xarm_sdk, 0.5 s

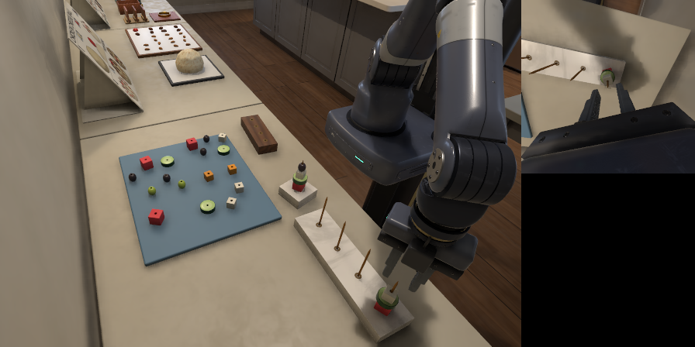R 373 414 139, 0 0 -100, -48 88 0, 32. Base. Camera 714 554 590, -35 -66 -66, -90 43 5
arm.set_servo_cartesian([373.2, 414.4, 139.3, -180.0, 0.0, -151.4])
arm.set_gripper_position(244)
base.move(0.0, 0.0, 0.0)

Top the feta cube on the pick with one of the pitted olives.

arm.set_servo_cartesian([387.6, 388.0, 139.7, -180.0, 0.0, -151.4])
